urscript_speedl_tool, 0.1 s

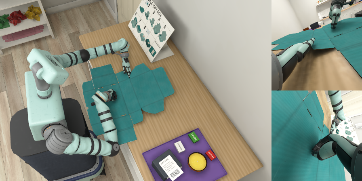R -126 1348 791, 41 91 -3, 10 -2 99, 0, tips 13 33 102, 17 42 102, 3 46 104. L -73 1380 1019, -23 88 -42, -57 23 79, 25, tips 47 -87 63, 24 -121 81, 4 -128 86. Base. Camera 2202, 1 84 54, 100 -1 0

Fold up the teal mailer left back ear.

speedl(in_tool([0.000, 0.000, 0.000, 0.00, 0.00, 0.00]), a=5) # right
rq_move(255) # right
set_thumb([0.000, 0.000, 0.000]) # right
set_index([0.000, 0.000, 0.000]) # right
set_middle([0.000, 0.000, 0.000]) # right
speedl(in_tool([0.005, -0.051, 0.016, 0.06, 0.06, -0.01]), a=5) # left
rq_move(171) # left
set_thumb([0.000, 0.000, 0.000]) # left
set_index([-0.010, 0.000, -0.007]) # left
set_middle([0.000, 0.000, 0.000]) # left
set_base([0.000, 0.000, 0.00])
